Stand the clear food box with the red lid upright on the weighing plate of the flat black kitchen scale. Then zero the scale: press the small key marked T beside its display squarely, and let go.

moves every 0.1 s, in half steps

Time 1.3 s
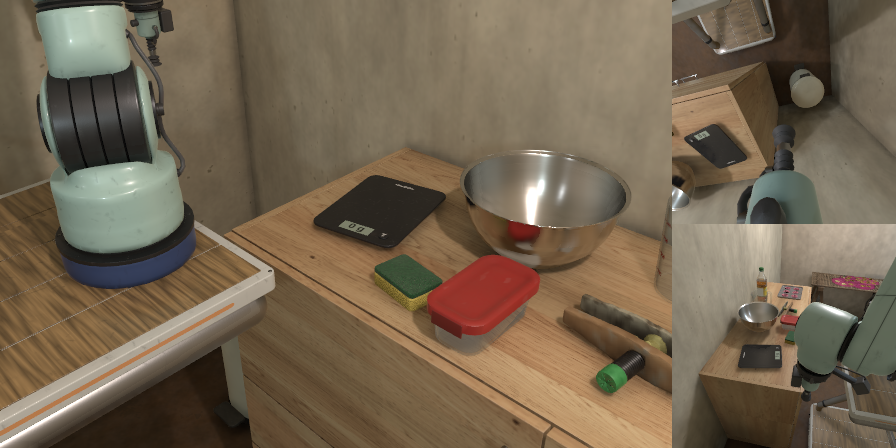C532 R413591538500600500430500572040e414477470

R499498498
R508498494500498500500
R525498486500496500500
R542498475500494500500
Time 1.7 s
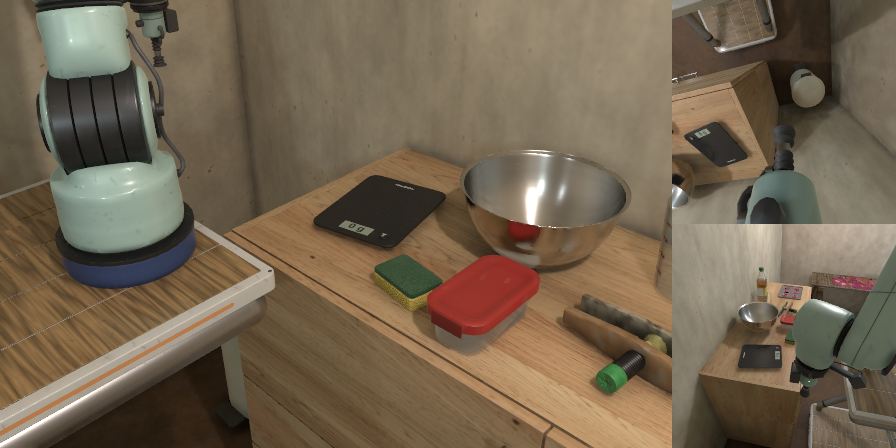C532 R416591537500600500429500570040e415476469

R555498467500492500500
R569500459500490500500
R583500450500490500500
R590500443500490500500
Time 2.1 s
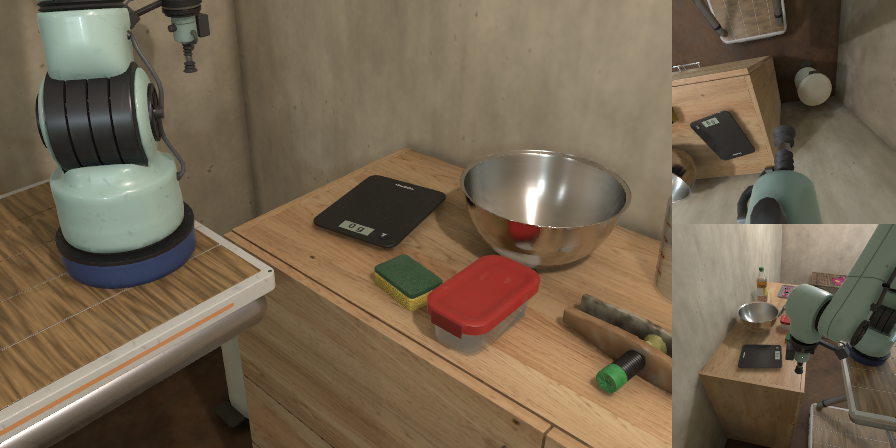C532 R433591527499600500424500565040e420474464

R590502440500490500500
R589502438500490500500
R588502437499490498500
R586504435500490497500
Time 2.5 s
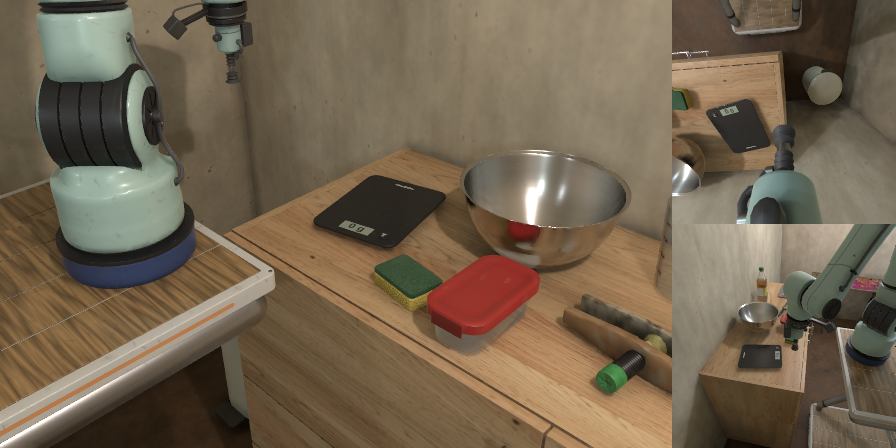C532 R453592514500600500419500559040e426472458

R586504435502492499500
R585506434500492500500
R582508433499490498500
R582510433499490498500
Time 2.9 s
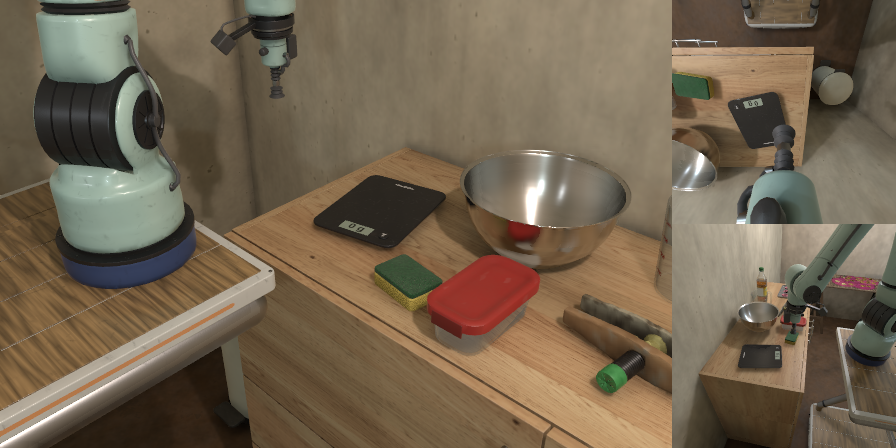C532 R472594500500600500415500553040e432472455

R582510433500490500500
R581512432500490500500
R580512430499490498500
R580514430499490498500
